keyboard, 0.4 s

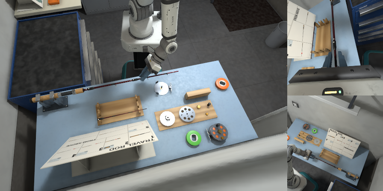R -4 762 452, -58 71 -40, -22 34 92, 20. Base. Camera 866, 1 91 41, 100 -1 0

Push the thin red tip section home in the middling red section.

> d8 r11 w6
